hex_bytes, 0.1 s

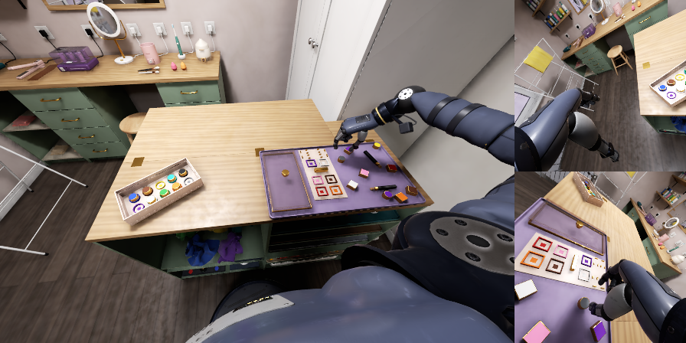R 323 454 476, -1 100 0, -97 -1 23, 23, tips 14 20 125, 15 73 125, 7 43 74, -10 41 66, -22 39 59. L -514 222 73, 0 100 0, 60 0 -80, 96, tips 15 12 123, 21 -106 124, 4 -106 125, -13 -107 122, -28 -104 102. Camera 532, 0 78 62, 100 0 0

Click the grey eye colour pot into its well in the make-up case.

7F57DF82A800800800C1F800800800800800800800800800800800800800800800800800800800800800000800800800800800800800800800800800800800800800
